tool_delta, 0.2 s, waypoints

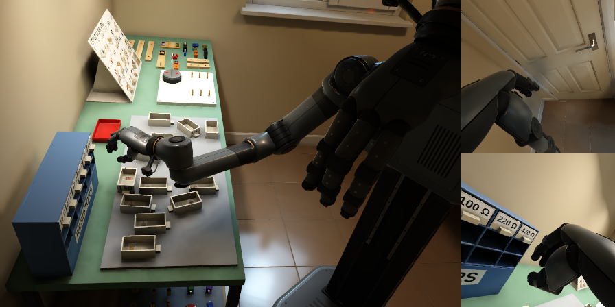R -261 664 823, -56 79 25, -66 -60 45, 19, tips 16 29 123, 25 65 125, 6 65 124, -13 40 67. L 160 232 302, 0 100 0, 75 0 66, 96, tips 17 13 122, 29 -106 123, 6 -107 125, -18 -107 121. Camera 812, 6 61 79, 99 -11 0

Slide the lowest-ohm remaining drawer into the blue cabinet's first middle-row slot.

R497490504507495515500t500500500i500500500m500500500r500500500 L500500500
